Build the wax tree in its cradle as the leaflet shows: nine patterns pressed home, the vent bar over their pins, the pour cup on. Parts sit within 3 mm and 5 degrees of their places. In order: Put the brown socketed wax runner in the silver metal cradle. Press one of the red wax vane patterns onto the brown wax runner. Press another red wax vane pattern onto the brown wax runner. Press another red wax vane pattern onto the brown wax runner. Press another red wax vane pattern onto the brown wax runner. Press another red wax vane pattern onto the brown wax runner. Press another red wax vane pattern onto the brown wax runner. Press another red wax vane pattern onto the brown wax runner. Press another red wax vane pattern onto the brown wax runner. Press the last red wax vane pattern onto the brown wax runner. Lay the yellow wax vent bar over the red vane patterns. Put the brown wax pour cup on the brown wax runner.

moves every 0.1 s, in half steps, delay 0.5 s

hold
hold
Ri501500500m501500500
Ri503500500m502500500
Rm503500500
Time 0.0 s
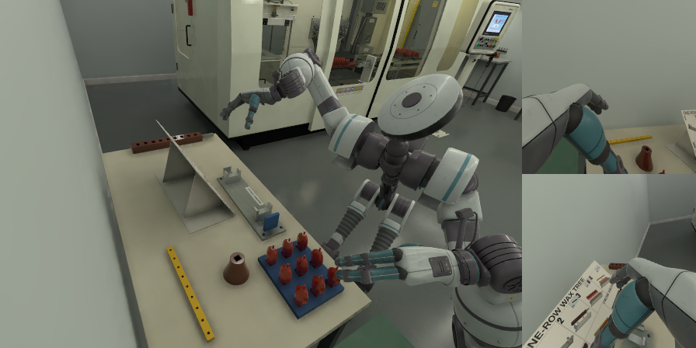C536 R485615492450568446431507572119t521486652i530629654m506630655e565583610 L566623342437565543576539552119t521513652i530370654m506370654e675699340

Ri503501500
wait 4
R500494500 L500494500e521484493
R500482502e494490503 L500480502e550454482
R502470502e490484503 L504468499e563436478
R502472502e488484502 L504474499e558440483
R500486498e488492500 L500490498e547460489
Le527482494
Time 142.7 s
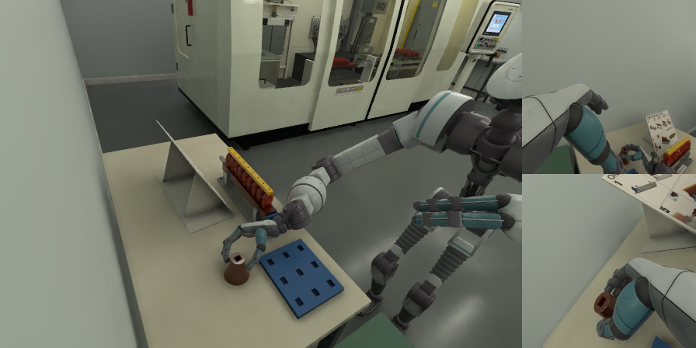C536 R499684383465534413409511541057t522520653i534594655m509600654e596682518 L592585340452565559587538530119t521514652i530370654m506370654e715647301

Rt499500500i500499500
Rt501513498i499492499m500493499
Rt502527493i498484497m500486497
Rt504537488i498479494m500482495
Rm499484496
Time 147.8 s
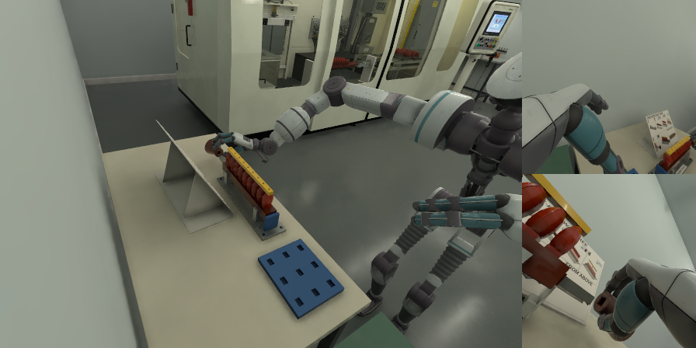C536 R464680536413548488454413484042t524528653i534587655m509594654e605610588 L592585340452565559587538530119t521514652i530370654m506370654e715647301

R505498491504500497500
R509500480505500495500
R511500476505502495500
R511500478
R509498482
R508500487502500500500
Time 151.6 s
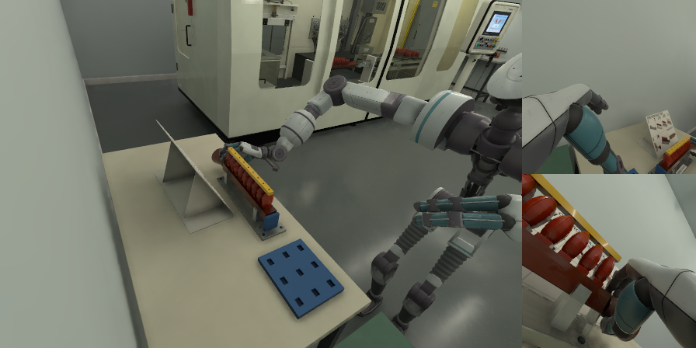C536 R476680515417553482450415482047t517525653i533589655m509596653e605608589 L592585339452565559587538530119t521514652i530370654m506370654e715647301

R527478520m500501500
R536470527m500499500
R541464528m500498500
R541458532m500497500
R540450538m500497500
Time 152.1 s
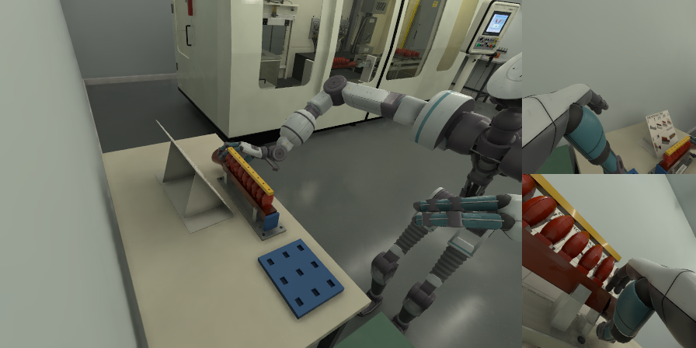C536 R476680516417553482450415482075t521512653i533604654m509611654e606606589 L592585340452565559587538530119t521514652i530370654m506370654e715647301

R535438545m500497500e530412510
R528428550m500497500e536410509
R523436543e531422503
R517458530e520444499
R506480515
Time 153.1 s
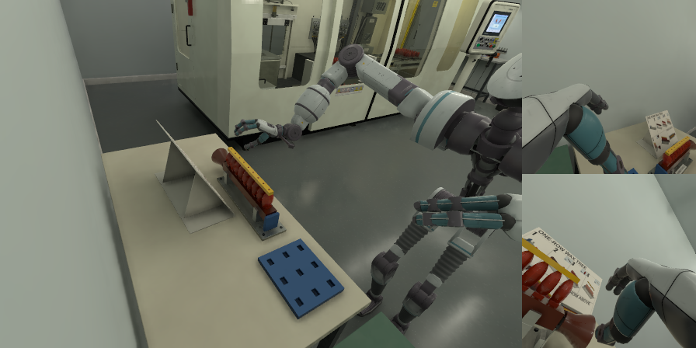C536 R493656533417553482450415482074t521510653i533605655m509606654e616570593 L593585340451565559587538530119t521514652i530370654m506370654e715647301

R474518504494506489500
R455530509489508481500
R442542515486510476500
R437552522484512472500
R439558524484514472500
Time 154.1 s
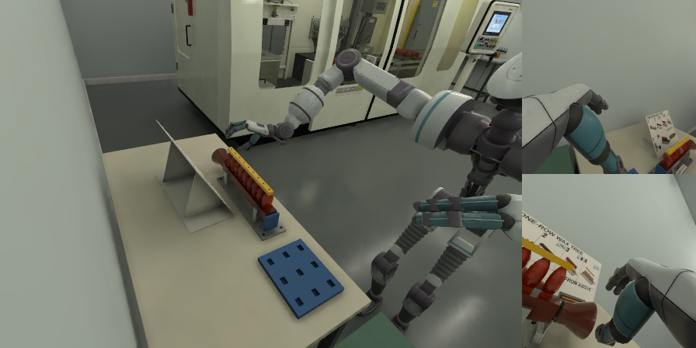C536 R480667537428566481433426496074t521510653i533605655m509606654e612581593 L592585340452565559587538530119t521514652i530370654m506370654e715647301

R499506496
hold
hold
R505502493
R508504485
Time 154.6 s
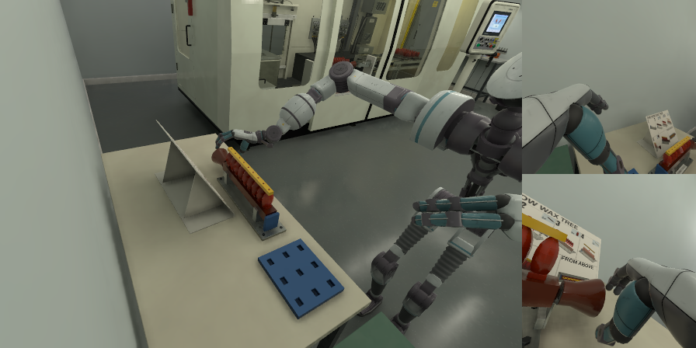C536 R472682537438576480422438508074t521510653i533605655m509606654e608593591 L592585340452565559587538530119t521514652i530370654m506370654e715647301

R509504482
R508502485
R506500489
R505500491
R505500491
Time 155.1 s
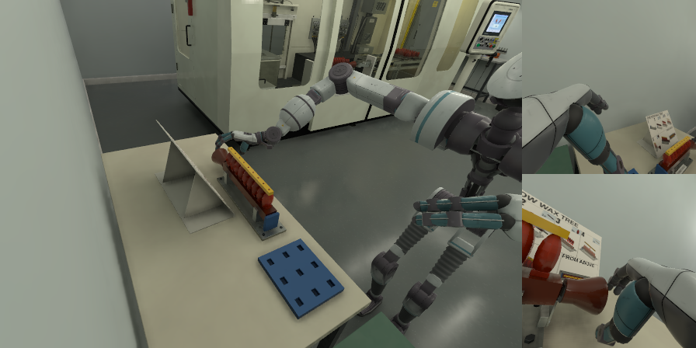C536 R473682536437576481422438508074t521510653i533605655m509606654e608593591 L592585340452565559587538530119t521514652i530370654m506370654e715647301

R505500491i501500500
hold
R504500497i501500500
hold
Ri501499500
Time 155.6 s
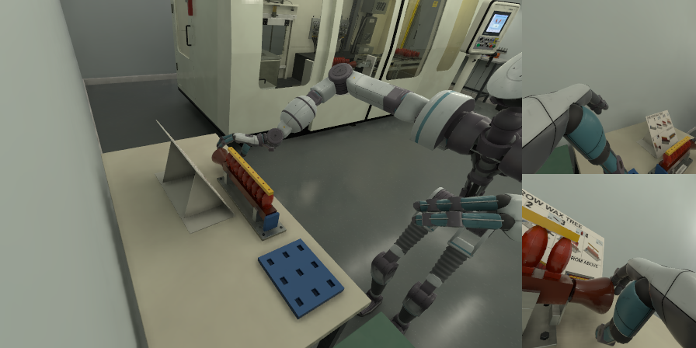C536 R475682533437576481422438508074t521510653i533605655m509606654e608593591 L592585340452565559587538530119t521514652i530370654m506370654e715647301

R500500500
R494500511i501498500
R490496526
R490486540
R497474547
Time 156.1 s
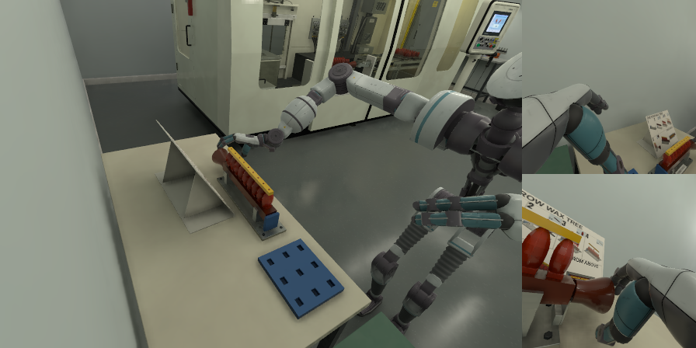C536 R475682532437576481422438509075t521510653i533607655m509606654e608593591 L592585340452565559587538530119t521514652i530370654m506370654e715647301

R515458544
R532448538
R537442533
R537446529
R528456522
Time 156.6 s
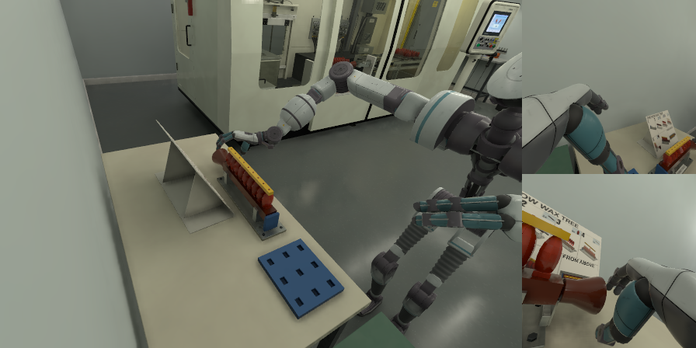C536 R473680539437576481422438508074t521510653i534605655m509606654e609589592 L592585340452565559587538530119t521514652i530370654m506370654e715647301

R519470517e528472510
R509486509
R503496504
hold
hold
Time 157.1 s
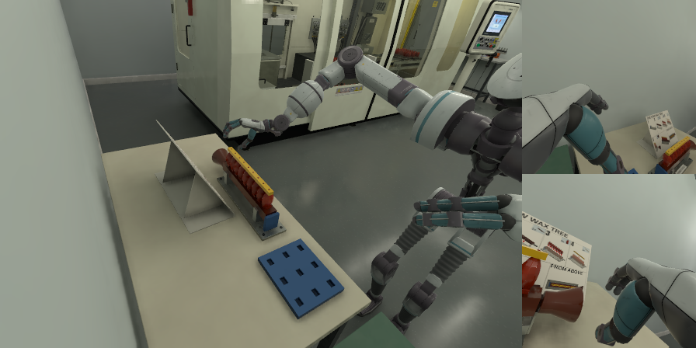C536 R482666548437575481422437508074t521510653i534605655m509606654e616571593 L593585339452565559587538530119t521514652i530370654m506370654e715647301

hold
hold
hold
hold
hold
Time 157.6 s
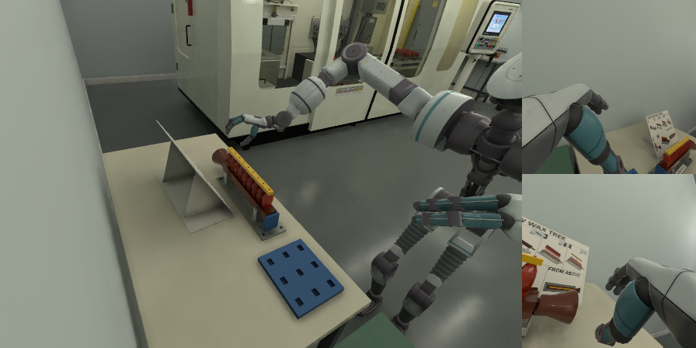C536 R483665549437576481422438508074t521510653i534605655m509606654e618570594 L592585340452565559587538530119t521514652i530370654m506370654e715647301

hold
hold
hold
hold
hold
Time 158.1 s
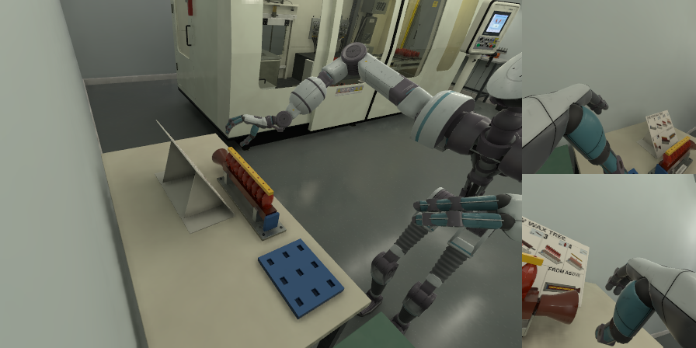C536 R483664549437576481422438508074t521510653i534605655m509606654e618570594 L592585340452565559587538530119t521514652i530370654m506370654e715647301

hold
hold
hold
hold
hold
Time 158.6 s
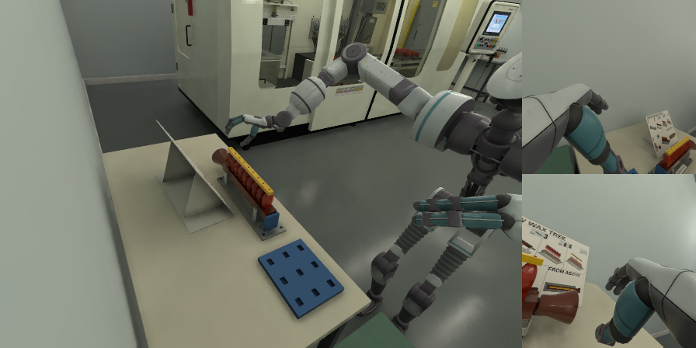C536 R483664549437576481422438508074t521510653i534605655m509606654e618570594 L592585340452565559587538530119t521514652i530370654m506370654e715647301

done
